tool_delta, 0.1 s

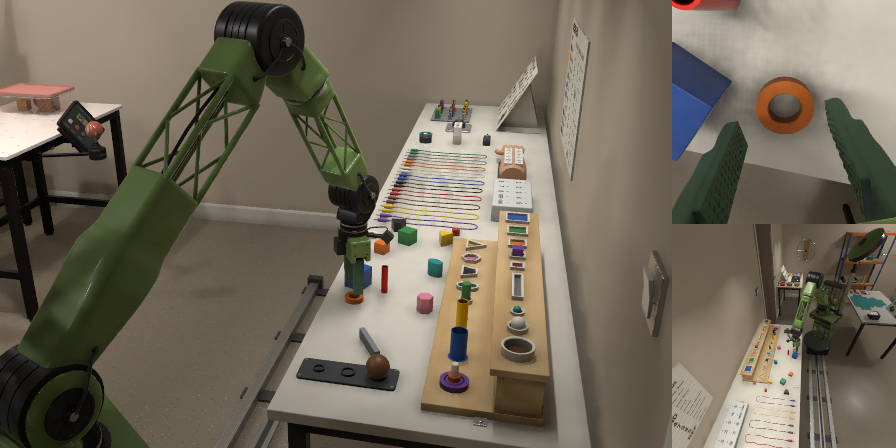R 39 789 1512, 0 100 0, 29 0 -96, 58. Base. Camera 826, 0 38 92, 100 0 0

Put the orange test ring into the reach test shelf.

R500500502500500500500 B500500500
